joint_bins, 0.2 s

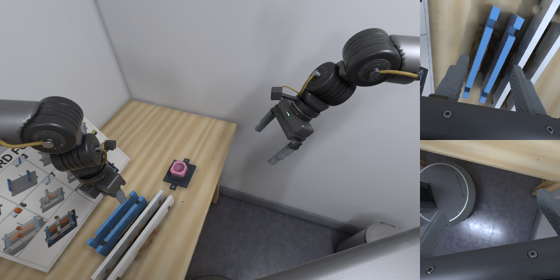R joints 106 63 -105 126 -57 16 73, 435 -263 255, 6 50 -86, 99 -11 0, 110. L joints 98 27 -113 119 -69 -3 143, 445 188 141, 1 0 -100, -59 -80 0, 51. Torso joints 787. Base. Head -14 49. Camera 126 -20 680, 64 -16 -75, -25 -97 0

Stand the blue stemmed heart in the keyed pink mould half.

128 128 128 128 128 128 128 255 131 145 122 143 129 124 123 112 128 128 128 128 128 128
